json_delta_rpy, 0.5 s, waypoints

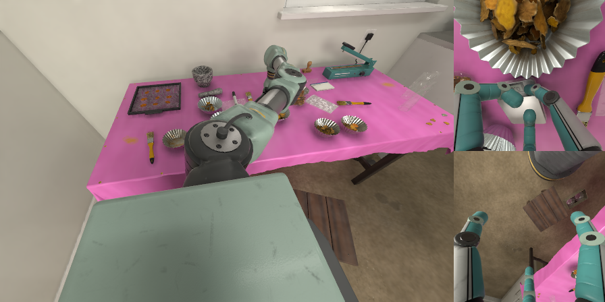R 522 3 257, 0 0 -100, 0 100 0, 142, tips 0 -82 147, 71 41 147, -71 41 147. L 406 759 27, 17 3 -98, -92 -34 -17, 11, tips 0 -2 146, 16 -9 108, -17 -9 109. Camera 38 75 532, 10 60 -79, 99 -17 0

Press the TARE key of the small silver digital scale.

{"right": {"position": {"x": 0.3, "y": 0.2, "z": 0.1}, "rotation": {"roll": 0.0, "pitch": -0.1, "yaw": 0.0}}, "left": {"position": {"x": 22.9, "y": 2.6, "z": 36.7}, "rotation": {"roll": 4.2, "pitch": -1.5, "yaw": -6.0}, "grip": 0.07, "thumb": {"thumb_x": 0.0, "thumb_y": 2.2, "thumb_z": 1.7}, "index": {"index_x": 0.1, "index_y": -0.2, "index_z": 0.2}, "middle": {"middle_x": -0.1, "middle_y": 0.0, "middle_z": -0.1}}}
